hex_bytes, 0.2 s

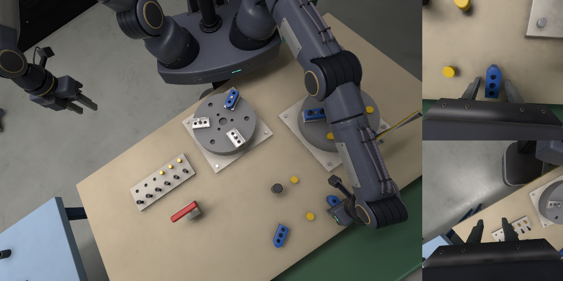R -481 470 273, 1 100 0, 99 -1 14, 41. L 278 743 -17, 0 100 0, 86 0 51, 56. Base. Camera 763, -18 94 29, 98 19 0

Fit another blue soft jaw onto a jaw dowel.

800800800800800800A0E805801803800800800DBB800800800
